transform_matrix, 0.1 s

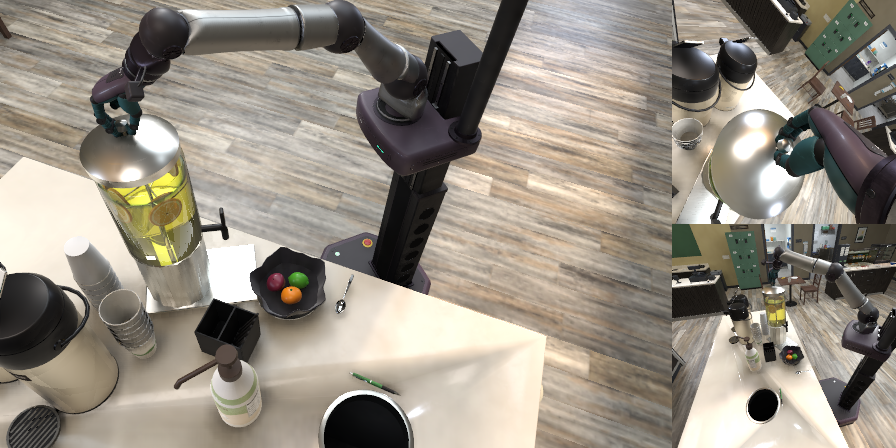R 752 75 588, 0 0 -100, 88 -48 0, 10, tips 15 35 124, 24 60 125, 7 60 124, -10 43 56, -22 42 51. Camera 735 869 1282, -30 -51 -81, -90 43 7
matrix: 0.482 0.876 0.004 0.752 0.876 -0.482 -0.002 0.075 0.000 0.004 -1.000 0.588; gripper: 0.010; thumb: 0.015 0.035 0.124; index: 0.024 0.060 0.125; middle: 0.007 0.060 0.124; ring: -0.010 0.043 0.056; little: -0.022 0.042 0.051

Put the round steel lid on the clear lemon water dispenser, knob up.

matrix: 0.482 0.876 0.004 0.750 0.876 -0.482 -0.002 0.076 0.000 0.005 -1.000 0.587; gripper: 0.000; thumb: 0.016 0.044 0.121; index: 0.022 0.054 0.123; middle: 0.006 0.055 0.122; ring: -0.010 0.042 0.056; little: -0.021 0.041 0.052
